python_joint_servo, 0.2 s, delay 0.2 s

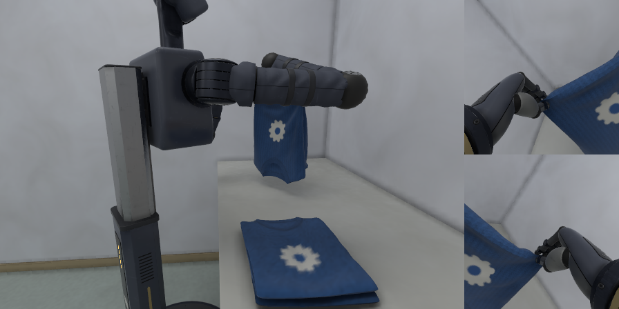R joints 84 37 -68 126 30 -92 71, 552 -81 441, 50 4 -87, 86 8 50, 0, tips 13 38 124, 22 51 126, 1 51 126, -13 47 122, -27 49 109. L joints 46 12 -17 132 8 -107 21, 540 153 442, 50 -3 -87, -87 5 -50, 1, tips 18 -36 125, 22 -53 126, 3 -51 126, -13 -47 122, -28 -48 109. Torso joints 802. Base. Camera -270 -757 447, 57 79 -23, 81 -58 -2
right.servo_j([1.461, 0.639, -1.180, 2.207, 0.532, -1.611, 1.245])
right.gripper.move(0.000)
right.move_thumb(0.013, 0.038, 0.124)
right.move_index(0.022, 0.051, 0.126)
right.move_middle(0.001, 0.051, 0.126)
right.move_ring(-0.013, 0.047, 0.122)
right.move_little(-0.027, 0.049, 0.109)
left.servo_j([0.802, 0.211, -0.292, 2.304, 0.147, -1.871, 0.370])
left.gripper.move(0.001)
left.move_thumb(0.018, -0.036, 0.125)
left.move_index(0.022, -0.053, 0.126)
left.move_middle(0.003, -0.051, 0.126)
left.move_ring(-0.013, -0.047, 0.122)
left.move_little(-0.028, -0.048, 0.109)
torso.move(0.802)
base.move(0.000, 0.000, 0.000)

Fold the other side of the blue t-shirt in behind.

right.servo_j([1.462, 0.640, -1.178, 2.211, 0.534, -1.614, 1.245])
right.move_thumb(0.020, 0.075, 0.104)
right.move_index(0.018, 0.027, 0.114)
right.move_middle(0.005, 0.038, 0.119)
right.move_little(-0.028, 0.049, 0.109)
left.servo_j([0.802, 0.210, -0.295, 2.304, 0.144, -1.871, 0.371])
left.gripper.move(0.000)
left.move_thumb(0.020, -0.075, 0.105)
left.move_index(0.018, -0.027, 0.114)
left.move_middle(0.005, -0.039, 0.120)
base.move(0.000, 0.000, -0.225)
